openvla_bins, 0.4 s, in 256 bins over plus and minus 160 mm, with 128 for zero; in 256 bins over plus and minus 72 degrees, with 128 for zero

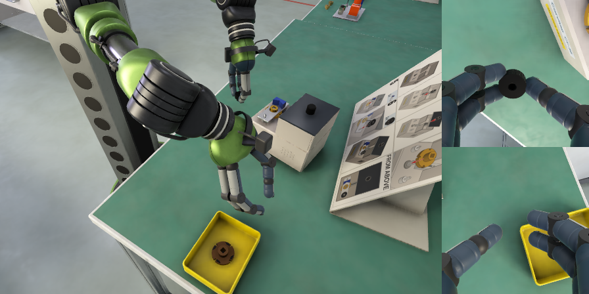R 68 88 449, 43 85 31, -68 52 -51, 24, tips 0 -21 145, 12 20 146, -12 20 146. L 52 -142 702, 1 69 73, 22 71 -67, 17, tips 0 17 144, 12 -17 146, -12 -18 146. Base. Camera 522, 0 -67 -74

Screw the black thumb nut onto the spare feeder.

128 128 128 128 128 128 48 128 128 128 128 128 128 128 128 128 160 150 81 129 128 128 5 128 128 128 128 128 128 128 128 128 128 128 128
